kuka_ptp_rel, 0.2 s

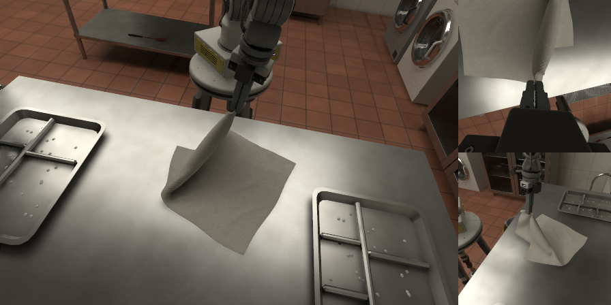R joints 23 23 -14 94 -2 66 26, 397 -288 157, -13 -7 -99, -86 -48 14, 2. Torso joints 241. Camera 779 -623 577, -49 43 -76, 57 82 9

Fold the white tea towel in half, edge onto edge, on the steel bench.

PTP_REL {A1 -2.69, A2 3.21, A3 0.43, A4 -3.94, A5 -0.88, A6 2.10, A7 3.90}
GRIP(0.0)
